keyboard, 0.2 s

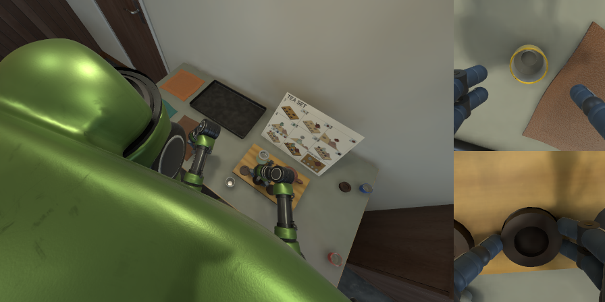R 173 853 220, 1 100 0, 80 0 -61, 50, tips 0 -33 145, 12 33 147, -12 34 147. L -142 785 376, 0 100 0, -96 0 28, 79, tips 0 48 145, 12 -47 147, -12 -47 147. Base. Head 37 65. Camera 893, 0 91 42, 100 0 0

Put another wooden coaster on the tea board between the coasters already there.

R> x14 thumb 0 -9 2 index 0 8 1 middle 0 8 1
